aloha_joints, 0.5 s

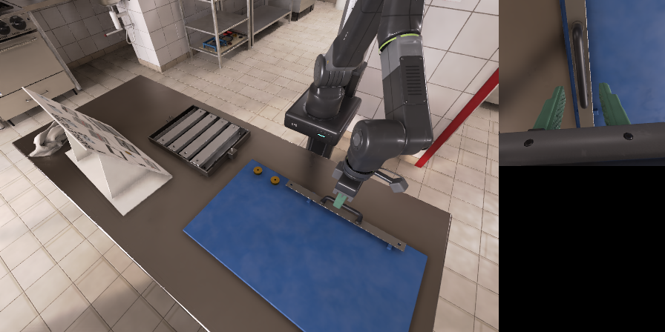R joints -35 39 83 0 58 -53, 517 237 965, 0 0 -100, 100 -4 0, 40. Torso joints 480. Base. Camera 923 223 1510, -51 -37 -78, -57 82 -2
[-0.603, 0.685, 1.452, 0.005, 1.006, -0.931, 0.37, 0.480, 0.000, 0.000, 0.000]

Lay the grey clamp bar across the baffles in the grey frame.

[-0.599, 0.699, 1.473, 0.002, 0.964, -0.943, 0.37, 0.480, 0.000, 0.000, 0.000]
